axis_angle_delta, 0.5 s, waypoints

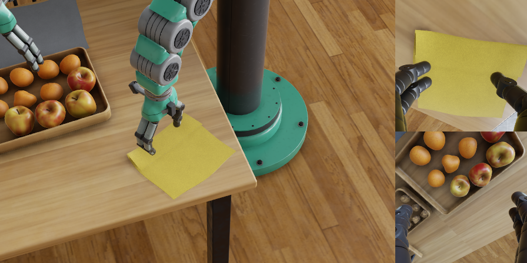R 706 -433 233, 0 0 -100, 9 100 0, 126, tips 0 -75 146, 12 74 147, -12 74 147. L 725 -85 58, 0 0 -100, -87 49 0, 79, tips 0 48 146, 12 -48 147, -12 -48 147. Camera 1632 198 1259, -61 -13 -78, -19 98 -2

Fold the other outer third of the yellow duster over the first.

right position: 0.0 0.0 0.0
left position: 1.5 6.3 0.2; rotation: 0.01 -0.02 -1.00 3.3; gripper: 5.9; thumb: 0.0 -1.4 -0.1; index: 0.0 1.3 0.0; middle: 0.0 1.3 0.0
